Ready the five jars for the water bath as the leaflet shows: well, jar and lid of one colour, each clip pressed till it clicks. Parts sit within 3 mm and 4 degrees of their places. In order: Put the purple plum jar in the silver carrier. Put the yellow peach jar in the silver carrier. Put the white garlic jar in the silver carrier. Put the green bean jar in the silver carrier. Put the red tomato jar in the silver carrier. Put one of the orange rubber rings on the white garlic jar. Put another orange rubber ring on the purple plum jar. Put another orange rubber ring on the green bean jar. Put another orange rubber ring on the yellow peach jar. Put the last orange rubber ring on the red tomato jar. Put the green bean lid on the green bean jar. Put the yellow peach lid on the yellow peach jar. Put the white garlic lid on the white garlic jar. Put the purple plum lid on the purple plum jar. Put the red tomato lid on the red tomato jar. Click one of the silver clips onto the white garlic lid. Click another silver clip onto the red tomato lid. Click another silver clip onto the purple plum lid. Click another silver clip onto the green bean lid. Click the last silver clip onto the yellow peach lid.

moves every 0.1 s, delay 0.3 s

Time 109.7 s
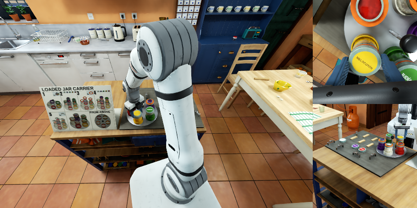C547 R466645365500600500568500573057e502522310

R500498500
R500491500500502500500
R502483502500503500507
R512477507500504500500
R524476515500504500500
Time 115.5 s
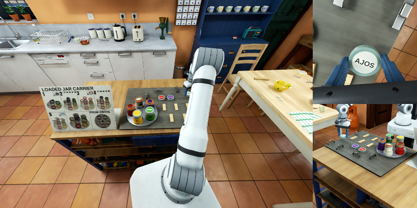C547 R563655426500600501589500546057e543549350

hold
R500500500
R499499500
R494492499
R487485497
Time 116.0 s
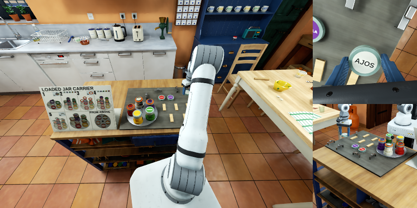C547 R560652425500600500589500546057e541546348

R474483494
R462485492
R452488491
R448491489
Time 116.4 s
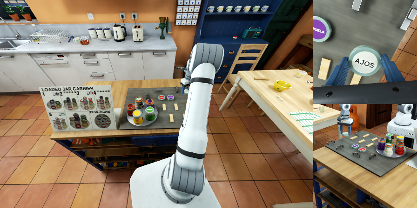C547 R556649424500600500589500546057e539544346

R447493488
R447494489
R447495489
R447495489
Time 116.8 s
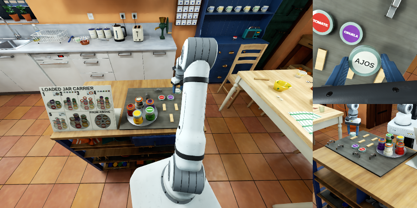C547 R536644420500600500589500546057e530538342

R447495489
R447494489
R447495489
R447495489
